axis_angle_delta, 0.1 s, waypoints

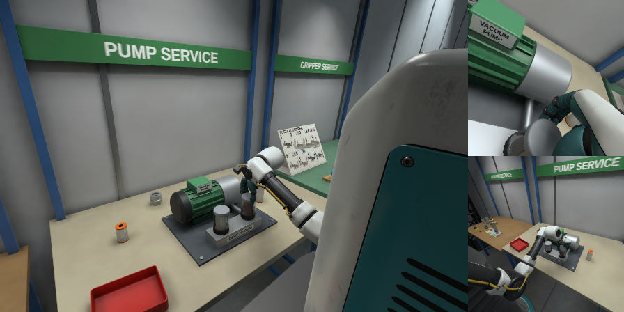R 522 -348 138, 0 0 -100, 93 -37 0, 49, tips 18 13 125, 25 77 125, 7 77 125, -10 41 57, -21 40 52. Base. Camera 8 216 593, 69 -64 -35, -67 -74 4

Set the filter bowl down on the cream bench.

position: 0.0 -0.2 -0.1; rotation: 0.01 0.00 1.00 17.2; gripper: 3.5; thumb: -0.1 3.4 -0.8; index: -0.2 -1.6 -0.3; middle: 0.0 -1.6 -0.4; ring: 0.0 0.0 0.0; little: 0.0 0.0 0.0
base: 0.0 0.0 0.0
